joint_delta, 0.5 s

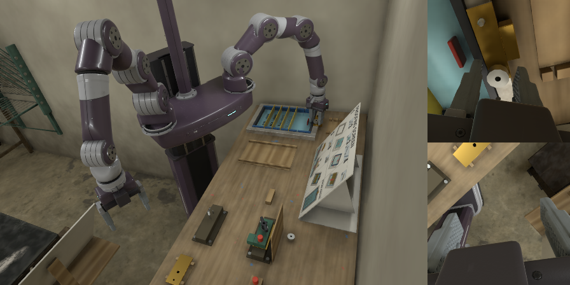R joints 43 24 7 115 0 34 -43, 322 -432 297, 0 0 -100, 0 -100 0, 94. L joints 75 50 42 72 0 15 19, 161 563 50, 0 1 -100, 100 8 0, 38. Torso joints 892. Base. Camera 956 -471 904, -71 39 -59, 57 81 -15

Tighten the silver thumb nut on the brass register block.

L500499500502497500584500 B500500500
